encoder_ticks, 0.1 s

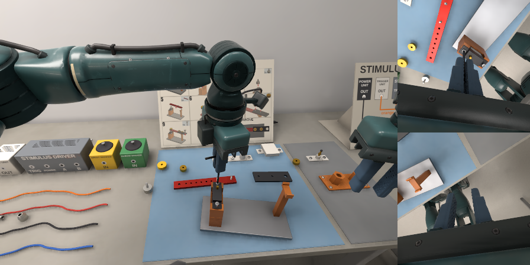R joints 115 84 -88 135 -69 107 75, 277 -318 1040, -1 0 -100, -36 -93 1, 26. L joints 104 2 -90 90 104 -90 10, 380 -80 1008, 0 0 -100, -98 -20 0, 3. Torso joints 359. Base. Head -6 37. Camera 115 -9 1301, 79 -8 -60, -10 -100 0
3356,3009,1043,3584,1265,3266,2902,26,3234,2070,1020,3071,3236,1021,2159,3,359,0,0,2048,1983,2472

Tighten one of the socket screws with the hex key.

3356,3009,1043,3583,1265,3266,2902,26,3208,2069,1045,3073,3209,998,1864,0,359,0,0,2048,1982,2472
